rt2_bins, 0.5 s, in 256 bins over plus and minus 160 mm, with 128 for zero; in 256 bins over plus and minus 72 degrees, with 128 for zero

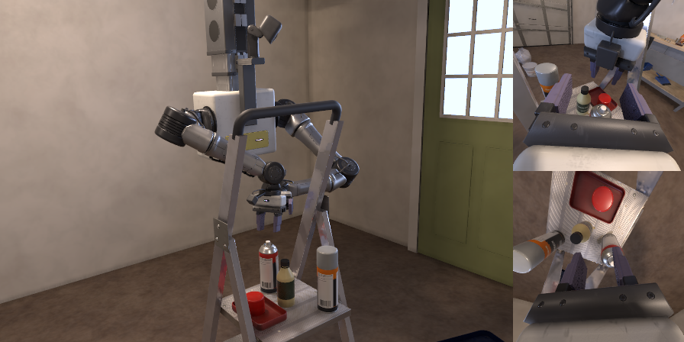R 508 -203 969, 12 -18 -98, -84 -55 -1, 44. L 445 -122 998, 78 -63 -4, -63 -78 0, 78. Base. Camera 1568 -939 1465, -81 54 -23, 56 83 -4

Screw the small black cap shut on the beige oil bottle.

0 128 129 129 128 128 129 137 128 128 128 128 128 128 43 128 128 128
